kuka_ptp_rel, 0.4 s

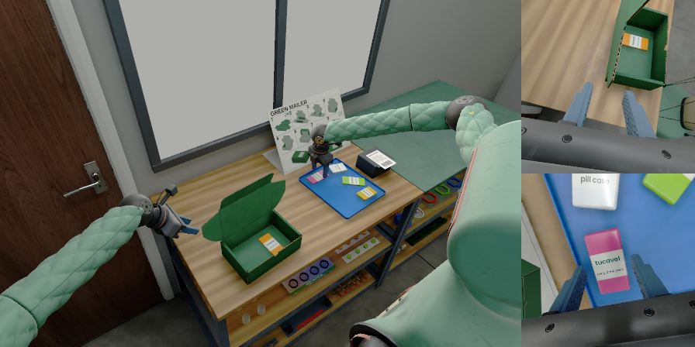R joints 90 52 -115 87 86 -68 125, 833 -451 45, 0 -10 -99, -100 -2 0, 60. L joints 95 60 -108 112 119 -47 -50, 719 204 220, 3 -65 -76, -100 -7 2, 40. Torso joints 758. Base. Camera 50 389 1022, 62 -42 -66, -56 -83 0

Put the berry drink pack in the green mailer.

R: PTP_REL {A1 -1.86, A2 -0.60, A3 0.18, A4 -1.15, A5 -0.70, A6 1.37, A7 0.00}
L: PTP_REL {A1 0.04, A2 0.05, A3 -0.01, A4 0.10, A5 -0.05, A6 0.02, A7 0.05}
